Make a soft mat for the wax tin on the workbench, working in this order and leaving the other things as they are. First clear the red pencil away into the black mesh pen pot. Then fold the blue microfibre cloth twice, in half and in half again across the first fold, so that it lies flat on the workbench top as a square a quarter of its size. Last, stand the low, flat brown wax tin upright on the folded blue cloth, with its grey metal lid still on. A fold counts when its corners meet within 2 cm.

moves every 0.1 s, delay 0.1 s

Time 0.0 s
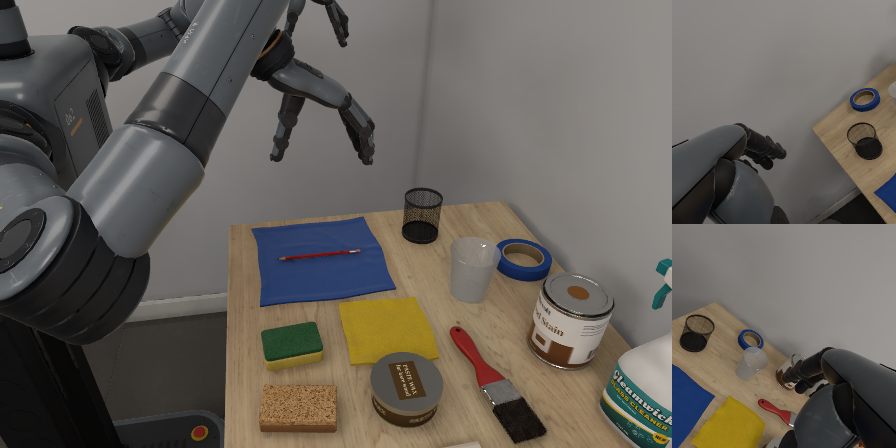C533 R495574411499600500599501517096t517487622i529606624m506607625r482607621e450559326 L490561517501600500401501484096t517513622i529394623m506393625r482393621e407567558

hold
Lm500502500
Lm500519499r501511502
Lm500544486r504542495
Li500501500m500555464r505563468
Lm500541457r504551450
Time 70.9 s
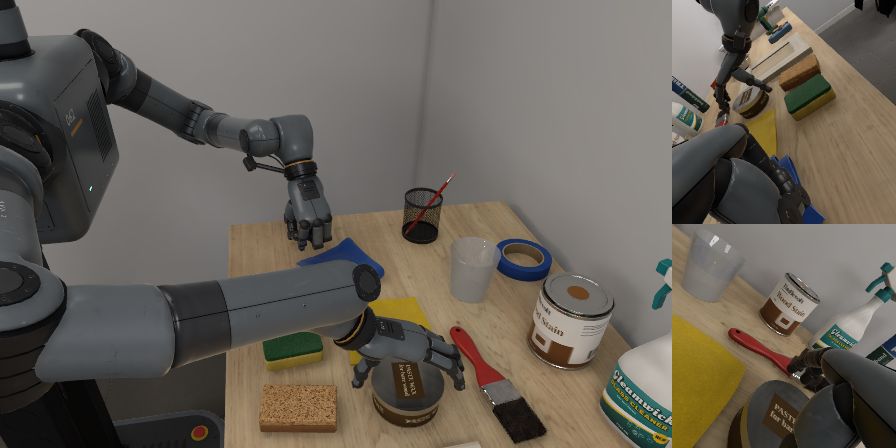C533 R526649377514599501599485508096t517476617i530618616m506619617r481619614e438566317 L487644449500600500458500591000t534455586i523463619m506456575r487460567e417613533

R492469508500500502500 Lt490501496
R483475520500500503500 Lt490501497
R474485530499500504500 Lt490501496
R469492535499500505500 Lt490501497
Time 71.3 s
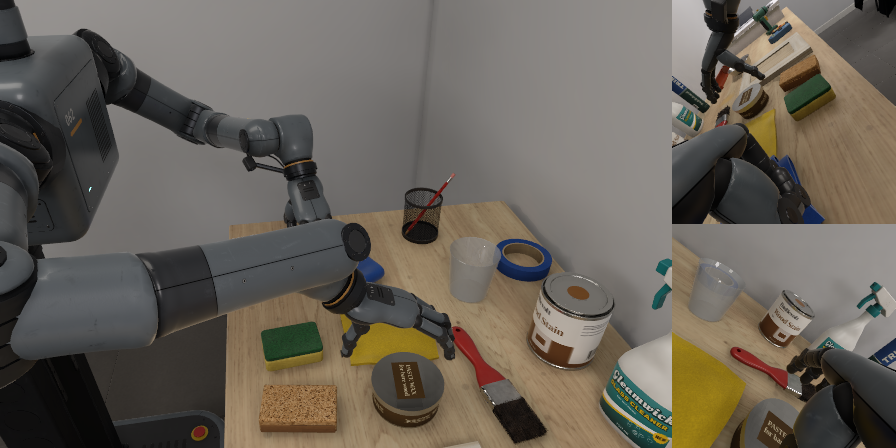C533 R520638383511599501599489508096t517476617i530618616m506619617r481619614e436561316 L487644449500600500458500591000t534455586i523463619m506456575r487460567e417613533

R467497537500500506500 Lt490501496
R468499536500500506500 Lt490501497
R471499533500500505500 Lt490501496
R478499525500500504500 Lt490501497
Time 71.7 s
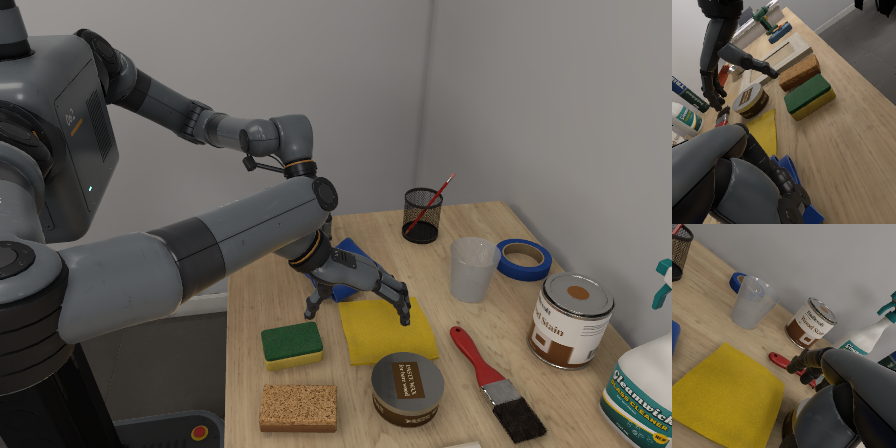C533 R506636398503600500600497508096t517476617i530618616m506619617r481619614e440563319 L487644449500600500458500591000t534455586i523463619m506456575r487460567e417613533

R486499517 Lt490501496
R493500508 Lt490501497
Lt490501496
R500500500500500501500 Lt490501497
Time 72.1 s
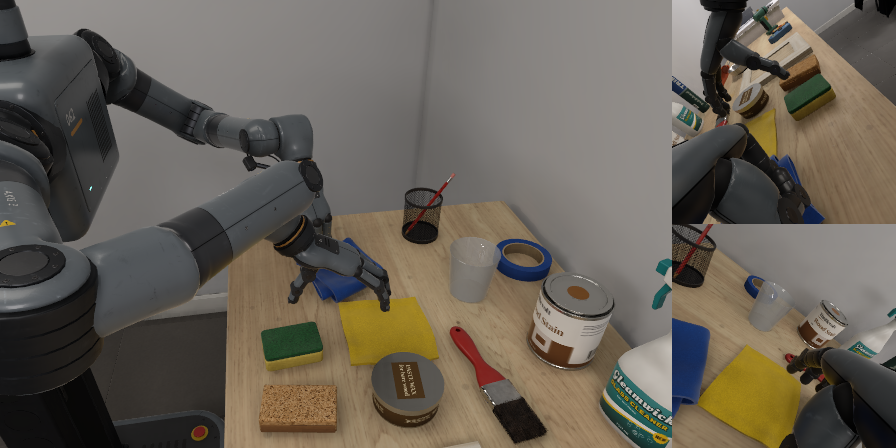C533 R500636404501600500600499507096t517476617i530618616m506619617r481619614e444565321 L487644449500600500458500591000t534455586i523463619m506456575r487460567e417613533

Lt490501496
Lt490501497
R500500500t501499500i500501500 Lt490501496
Rt520512505i501505497m500503500r500501500 Lt490501497
Rt552544501i501513492m500511498r499506497 Lt490501496
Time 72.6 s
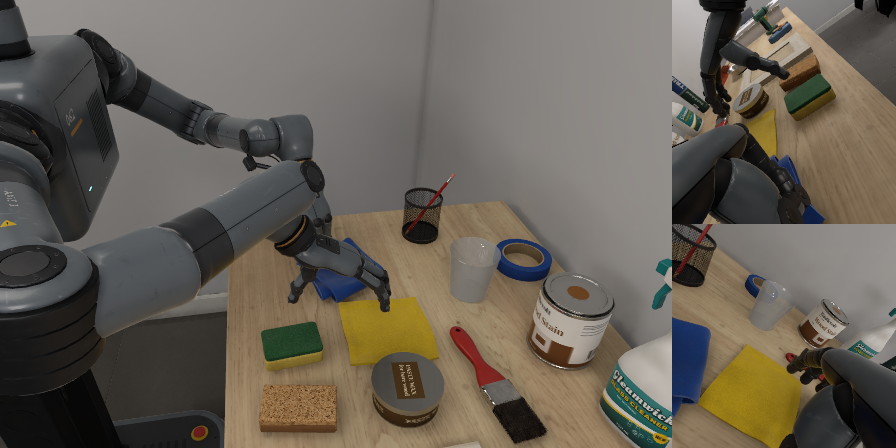C533 R500636405500600500600500507096t517476616i530618616m506619617r481619614e444565321 L487644449500600500458500591000t534455586i523463619m506456575r487460567e417613533

Rt561578483i502517487m500524492r499511494 Lt490501497
Rt535598461i502514489m500525488r498518489 Lt490501496
Rt495586458i501509492m500521487r498519487 Lt490501497
Ri501508493r499513490 Lt490501496
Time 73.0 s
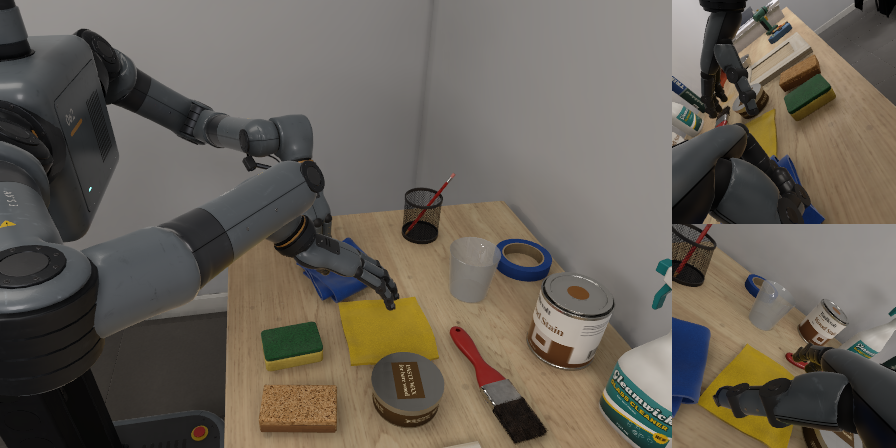C533 R500636404500600500600500507073t584549603i532635604m506642610r480631608e444565321 L487644449500600500458500591000t534455586i523463619m506456575r487460567e417613533

Rt477524489i501505495m500504496 Lt490501497
Rt490504500i499490510m500490509r500499500 Lt490501496
Rt493487509i495458528m500454523r502476515 Lt490501497
Rt489472513i492428527m500410506r507426516 Lt490501496
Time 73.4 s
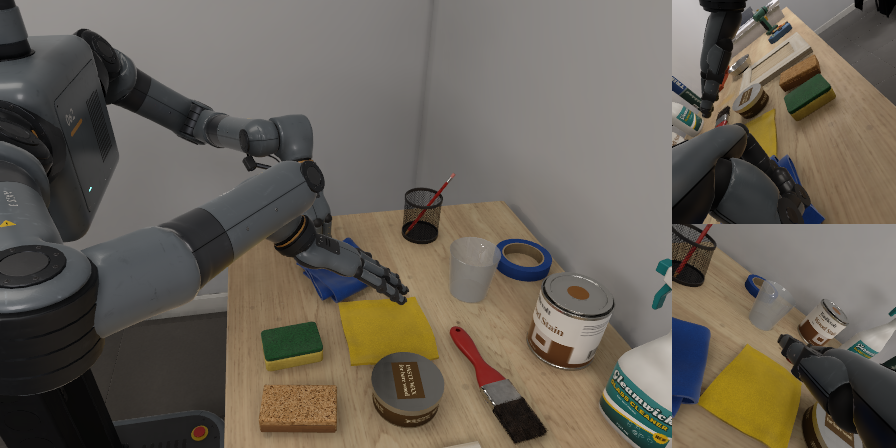C533 R500636404500600500600500507027t561601576i533639602m506650604r478643599e444565321 L487644449500600500458500591000t534455586i523463619m506456575r487460567e417613533

Rt477460508i492421512m500408468r508404481 Lt490501497
Rt469457498m500442451r506427455 Lt490501496
Rt474469494m500481465 Lt490501497
Rt487485495 Lt490501496
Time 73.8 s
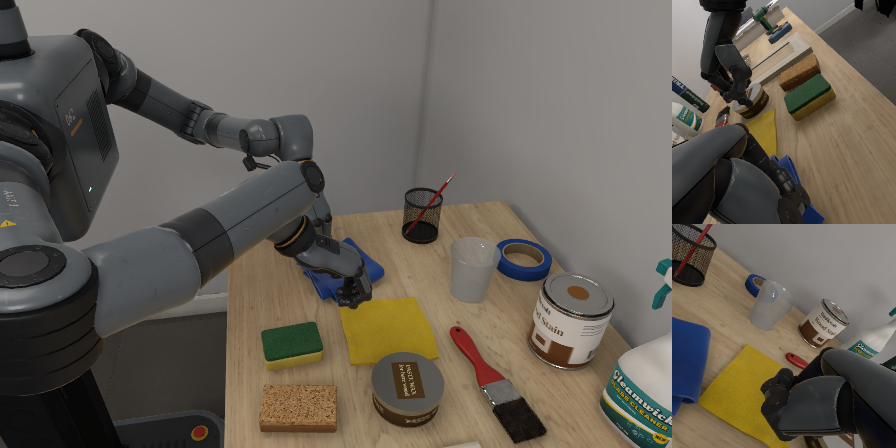C533 R500636404500600500600500507000t539562587i524555626m506547588r487545589e444565321 L487644449500600500458500591000t534455586i523463619m506456575r487460567e417613533

Rt491494495i500502501m500499497r500499493 Lt490501497
Rt491496495i501508504r500500495 L500500500499501500500t490501496
Rt491497496m500500499r500501496 L502501500496501499500t490501497
Rt491498495 L504503500492501497500t490501496
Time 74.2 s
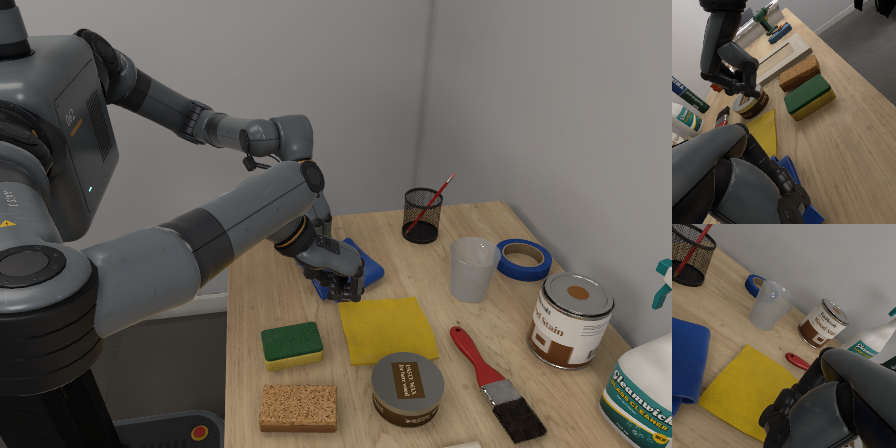C533 R500636404500600500600500507000t535548586i523537620m506544576r487540568e444565321 L487644449500600499459501591000t534455586i523463619m506456575r487460567e417613533

Rt491497496 L506505500488502495500t490501497
Rt491498495 L508505501485503494500t490501496
Rt491497496 L509506501483503493500t490501497
Rt491498495 L509506501483503493500t490501496
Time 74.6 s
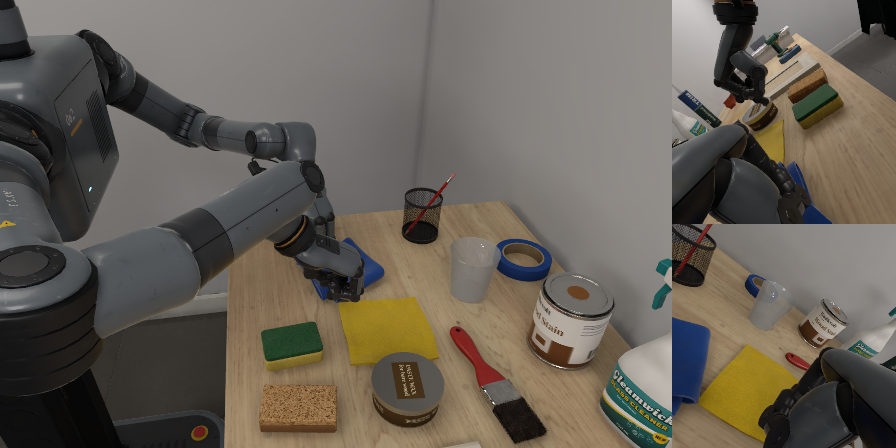C533 R500636404500600500600500507000t535548586i523537619m506544575r487540566e444565321 L490645449507598483462518591000t534455586i523463619m506456575r487460567e411616534

Rt491497496 L508506500484503494500t490501497
Rt491498495 L507506500487502495500t490501496
Rt491497496 L505507500491501496500t490501497
Rt491498495 L503507500495501498500t490501496
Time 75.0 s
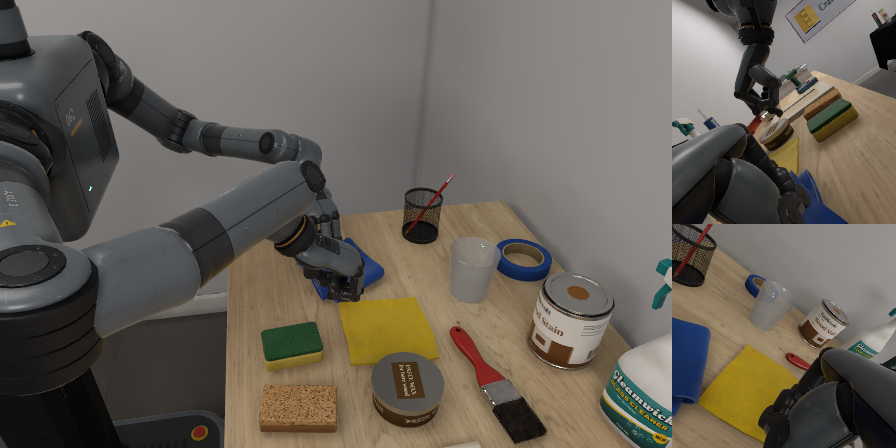C533 R500636404500600500600500507000t535548586i523537619m506544575r487540566e444565321 L494648448514591460469542585000t534455586i523463619m506456575r487460567e406620533

Rt491497496 L501508499t490501497
Rt491498495 L500508500499500500500t490501496
Rt491497496 L499507503t490501497
Rt491498495 L498505506t490501496
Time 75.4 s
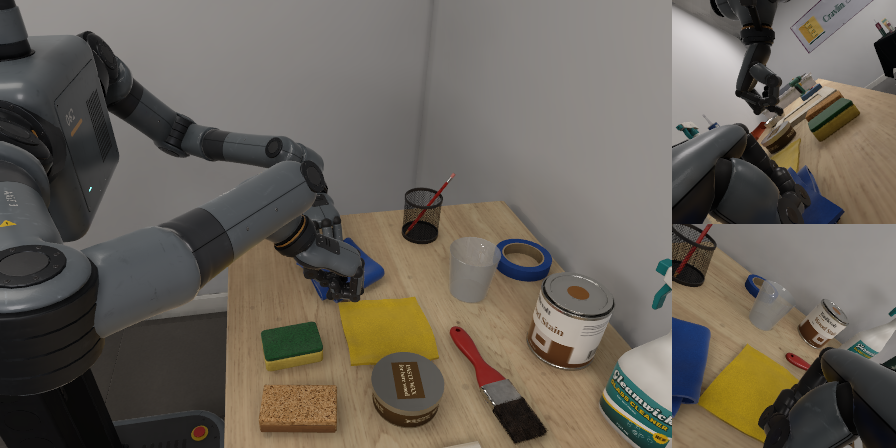C533 R500636404500600500600500507000t535548586i523537619m506544575r487540566e444565321 L495651448516588456470547583000t534455586i523463619m506456575r487460567e405621532

Rt491497496 L496503510t490501497
R499500502500500499500t491498495 L496501512t490501496i501493503
R496502510500499496500t491497496 L496500513t490501497i501492504
R493505518500498494500t491498495 L496500513t490501496i501491504
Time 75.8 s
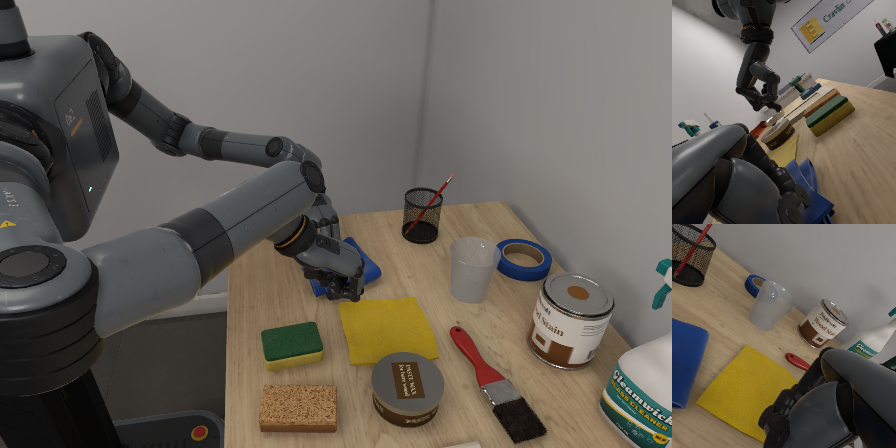C533 R500636405501600500600499507000t535548586i523537619m506544575r487540566e444566321 L494652452516588456470547583000t534455586i523463620m506456575r487460567e402621533

R491506522501498492500t491497496 L496500513t490501497i501489505
R490506524501498491500t491498495 L496500513t490501496i501487505
R490506524501498491500t491497496 L495500513t490501497i501487505
R490506523501498491500t491498495 L496499512t490501496i501486505
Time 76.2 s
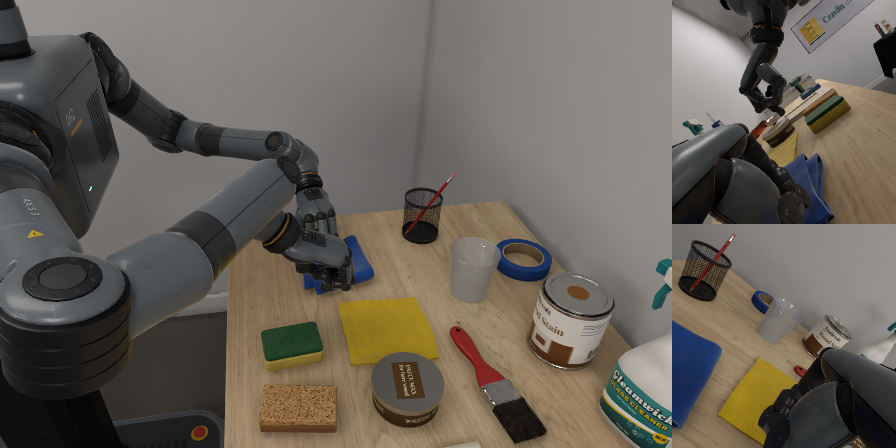C533 R497638414512599501599488510000t535548586i523537619m506544575r487541566e448571325 L492652458516588456470547583000t534455586i523462620m506456575r487460567e399620536

R490507524501498491500t491498496 L496496510t490501497i501485506
R490507523502498491500t491498495e512515516 L495493507t490501496i501484506
R492505519502499493500t491497496e516501518 L495492504t490502497i501490504
R492503518501499495500t491498495e524484523 L496492502t490502495i500495502
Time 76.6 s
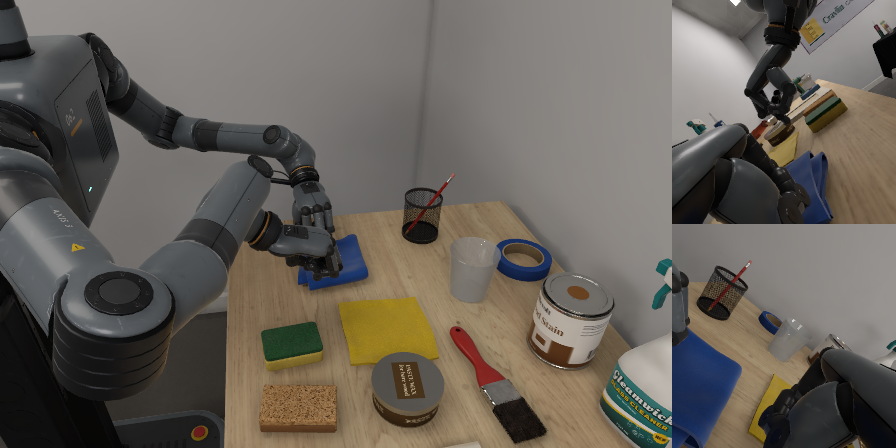C533 R493641424525597504596475513000t535548586i523537619m506544575r487541566e453579331 L490651462516588456470547583000t534454586i523461621m506456575r487460567e396619538

R492503517501498495500t491497496e532462534 L497492501t490502496
R493504516501498494500t491498495e536449546 L497491502t490502495i500494503
R494504515500499494500t491498496e530453553 L496488502t490502496
R496503511499500496500t491498495e519471543 L496490501t490502495
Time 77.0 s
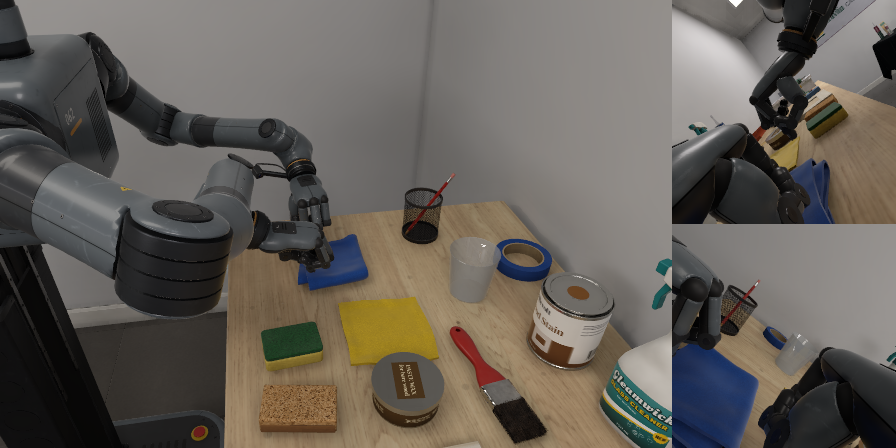C533 R491643431533594507593466515000t535548586i523537619m506544575r487541566e466565346 L488647463516588456470547583000t534454586i523464619m506456575r487460567e395617540

Rt491497496e507488519 Lt490501497i501493503
R499500499500500500500t491498495 L499499499t490500497
Rt491497496 Lt490501497
Rt491498495 Lt490499497i501492504
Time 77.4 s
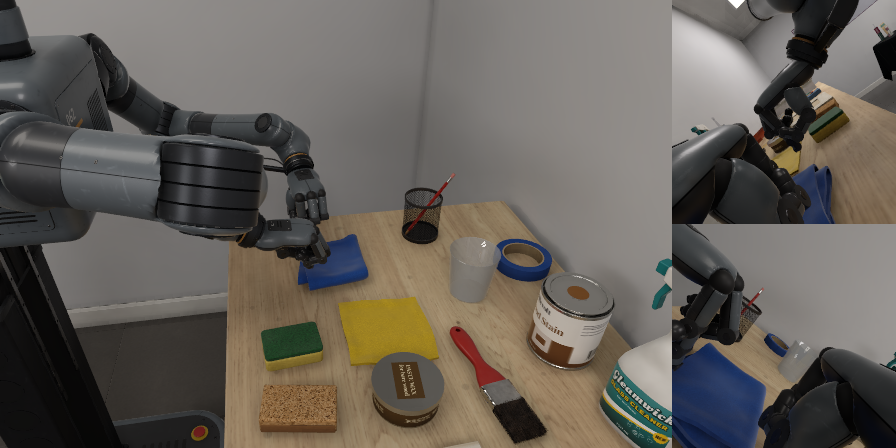C533 R490644434537593506591462515000t535548586i523537619m506544575r487541566e471558356 L487644463516588456470547583000t534456585i523463619m506456575r487460567e394617541

R497501505t491498496 L496503499499502500500t490500497
R493503511500500499500t491498495e506501518 L490507497497504499500t490500496i501492504
R491505514500500498500t491498496e508501526 L487510495495505498500t490500498i501493503
R491506515500500498500t491498495e507504526 L488512495496506498500t490501496
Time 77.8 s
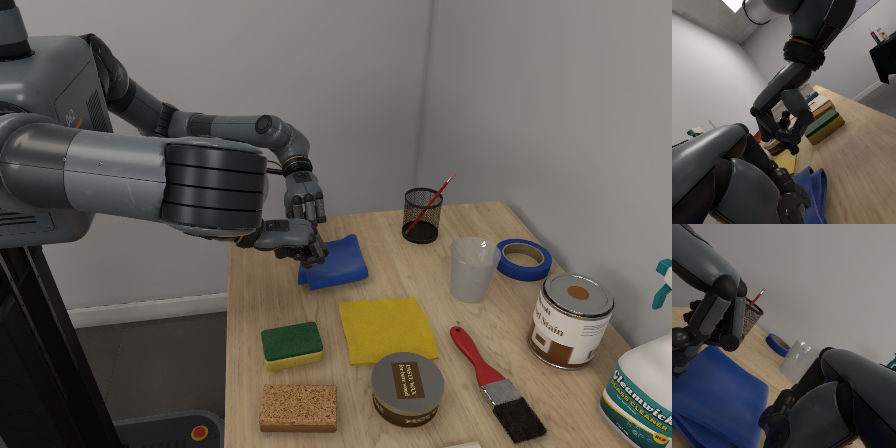C533 R489644436538592506591462515000t535548586i523537619m506544575r487541566e472558360 L485646462515587454473549583000t534455586i523464619m506456575r487460567e393617540

R492508512501500498500t491498496e506505523 L491513496497504499500t490501497
R496509507t491498495e504503518 L496513498t490501495i501492504
R498510504t491498496e503501516 L499513498t490502497i501492504
R499510502t491498495e502501515 L499513499t490501495
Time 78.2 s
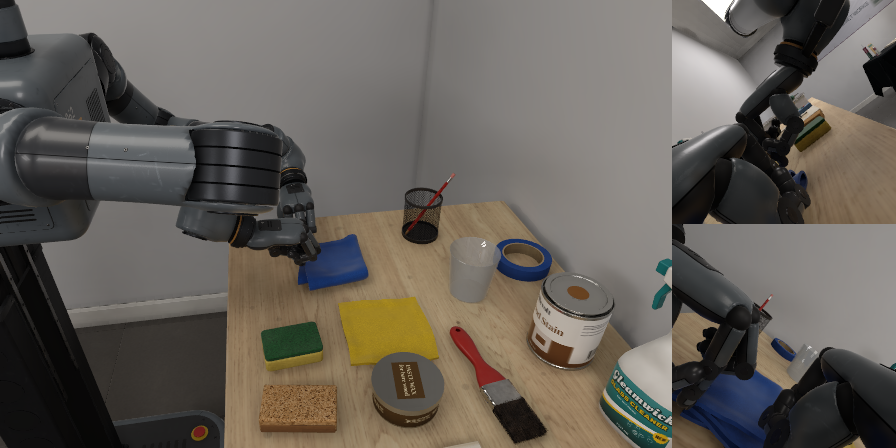C533 R486648441540591507590459515000t535548586i523537619m506544575r487541566e475560370 L481651461514585449479553582000t534455586i522466617m506456575r487460567e391619538

R500507501t491498496e501499510 L499509500t490502497
Rt491498495e501501503 Lt490501495
Rt491498496 Lt490502496
Rt491498495 Lt490501495
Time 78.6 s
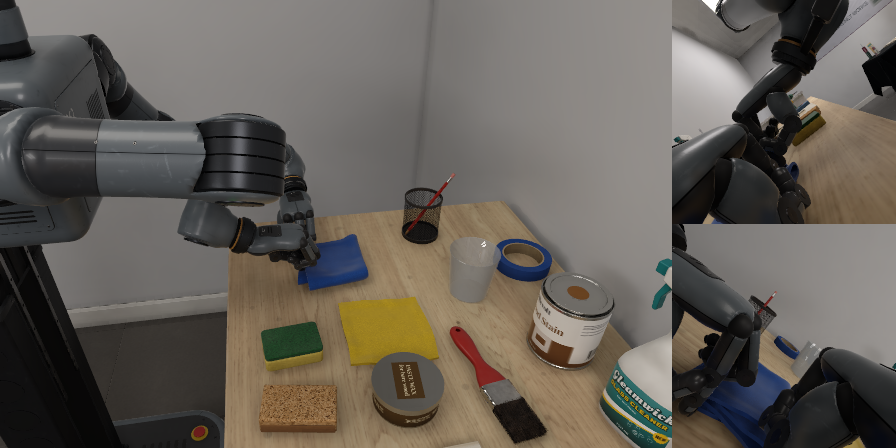C533 R486651442540591507590459515000t535548586i523537619m506544575r487541566e475560374 L481655460514585449479553582000t534455586i522467617m506456575r487460567e390621537

Rt491498496 Lt490502497
Rt491498495 Lt490501495
R500500500t491498496 Lt490502496
Rt491498495 L501500501t490501495
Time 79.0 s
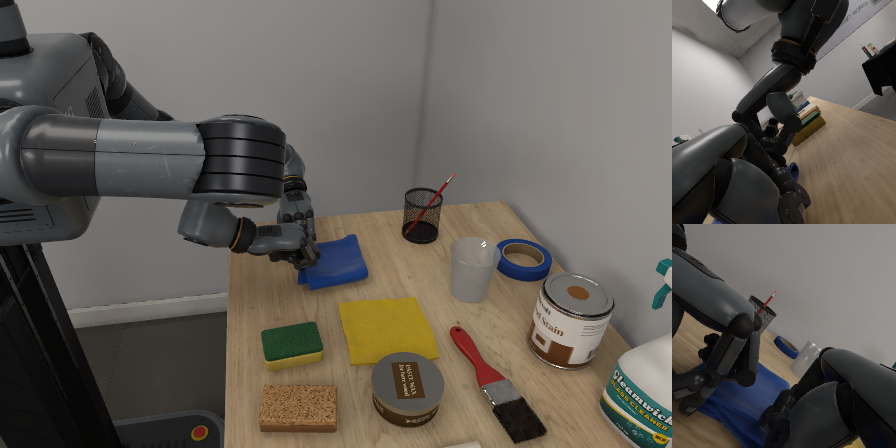C533 R486651441540591507590459515000t535548586i523537619m506544575r487541566e475560374 L481655460514585449479553582000t534455586i522467617m506456575r487460567e390620537

Rt491498496 Lt490502496
Rt491498495 Lt490501495
Rt491498496 Lt490502496
Rt491498495 Lt490501495
Rt491498496 L500499500t490502496
R499502500t491498495 L501497499t490501495
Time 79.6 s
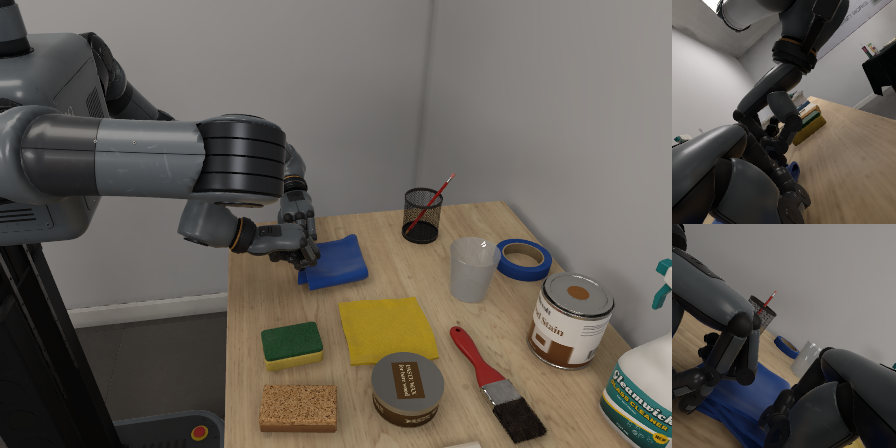C533 R486651441540591507590459515000t535548586i523537619m506544575r487541566e475560374 L482655460514585449479553582000t534455586i522467617m506456575r487460567e391620537

R499504500t491498496 L502496498t490502496
R500504501t491498495 L503498498t490501495
R500504501t491498496 L504500498t490502496
R499504500t491498495 L504501499t490501495
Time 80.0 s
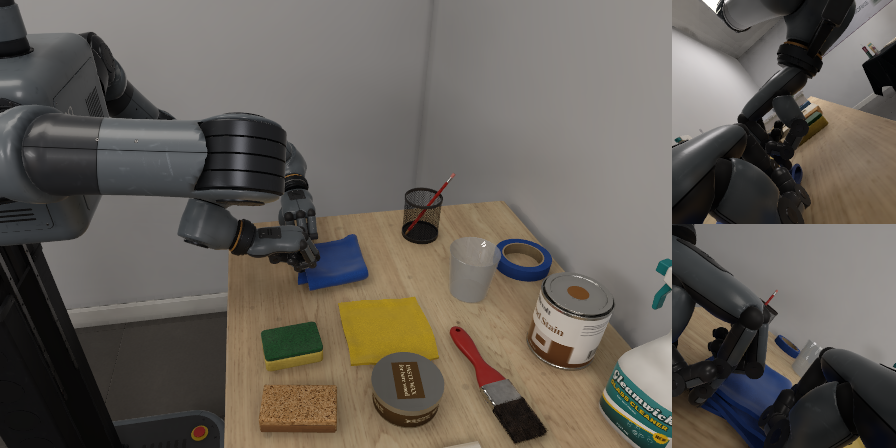C533 R485652442540591507590459515000t535548586i523537619m506544575r487541566e475560375 L482654460514585449479553582000t534455586i522467617m506456575r487460567e391620537

R499504500t491498496 L503501499t490502496
R500504500t491498495 L501502499t490501495
R500504500t491498496 L500503500t490502496
R500504500t491498495 L500503500t490501495
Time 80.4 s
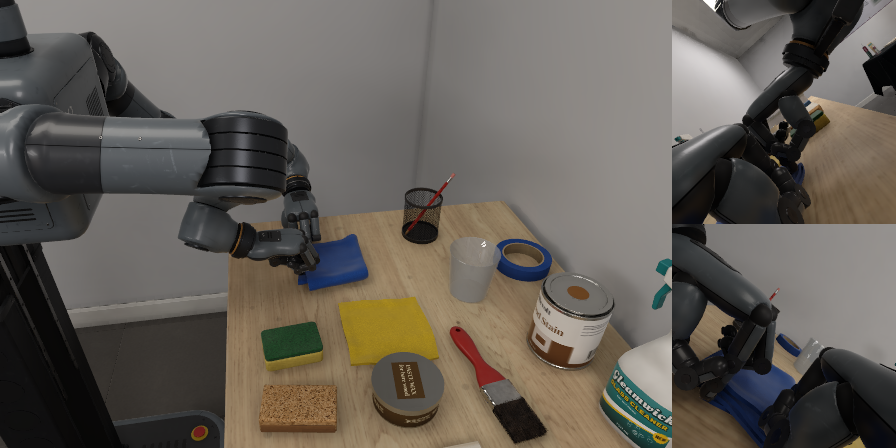C533 R485654442540591507590459515000t535548586i523537619m506544575r487541566e475560377 L484655459514585449479553582000t534455586i522467617m506456575r487460567e393621536

R499504500t491498496 L500502500t490502496
Rt491498495 Lt490501495
Rt491498496i501512505 L499501500t490502496i501490505
R500500500t491498495i501513505 Lt490501495i501488506
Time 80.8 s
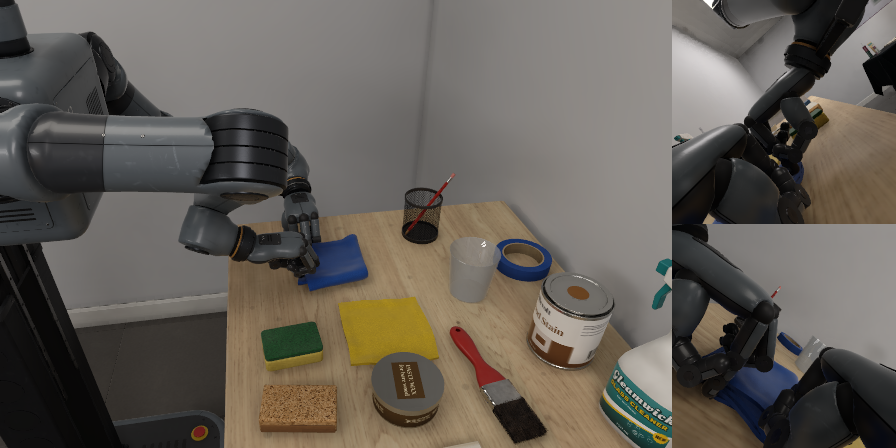C533 R485655442540591507590459515000t535548586i523537619m506544575r487541566e476561379 L484656459514585449479553582000t534455586i522467617m506456575r487460567e393621536

Rt491498496i501514506 Lt490502496i501486507
Rt491498495i501515506 Lt490501495i501485507
Rt491498496i501516506 Lt490502497i501483507
Rt491498495i501517507 Lt490501495i501483506
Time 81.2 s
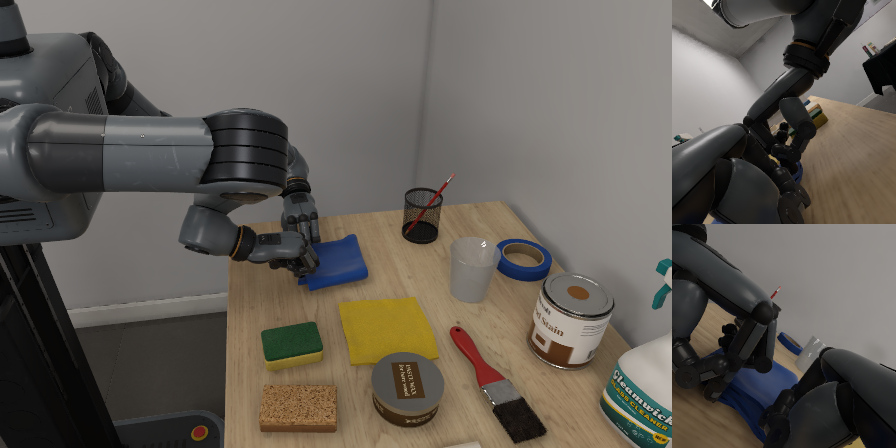C533 R485655442540591507590459515000t535548586i523537619m506544575r487541566e476561379 L483656459514585449479553582000t534455586i523462620m506456575r487460567e392621536

Rt491497496i502518507 Lt490502497i501491504
Rt491498495i502519507 Lt490501495i501494503
Rt491497496i502521507 Lt490502497i500495502
Rt491496495i502521507 Lt490501495
Rt491497496i502522507 Lt490501497i501493504
Rt491496495i502523507 Lt490501495i501492504
Rt491497496i502524507 Lt490501496i501492504
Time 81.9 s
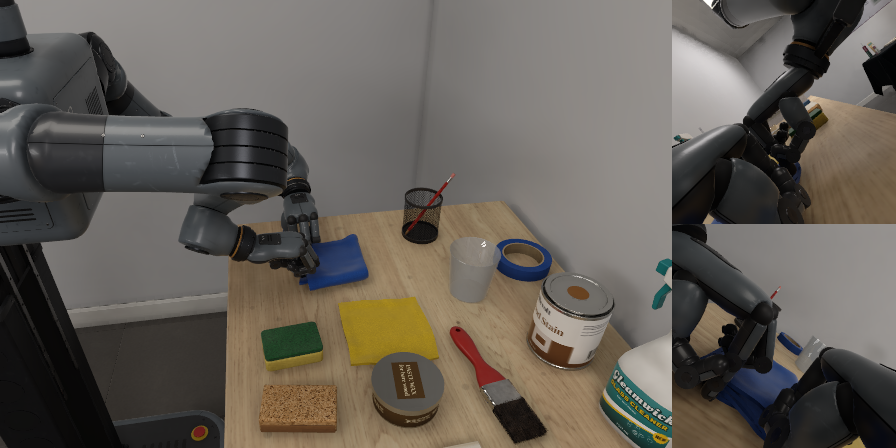C533 R485655442540591507590459515000t535549587i523540621m506544575r487541566e476561379 L483656459514585449479553582000t534455586i522465618m506456575r487460567e392621536

Rt491496495i502524507 Lt490500496i501493503
Rt491497496i502525507 Lt490500497
Rt491496495i502526507 L501499500t490499497
R500501500t491497496i502527507e500497507 L501498500t490500497i501492504
Rt491496495i502528507e500494509 L502498501t490500496
